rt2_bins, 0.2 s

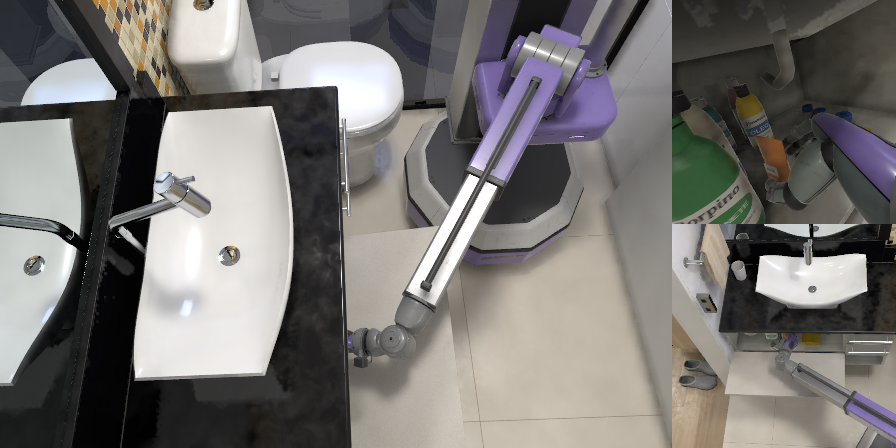R 694 -621 71, 44 -70 -56, -80 -58 10, 45, tips 15 17 122, 21 78 123, 4 77 123, -13 77 119, -28 79 107. Camera 928 -479 1307, -42 -4 -91, 3 100 -6

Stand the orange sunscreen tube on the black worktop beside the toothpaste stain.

0 130 125 126 127 128 128 148 128 130 128 128 126 128 128 126 128 128 126 128 128 123 128
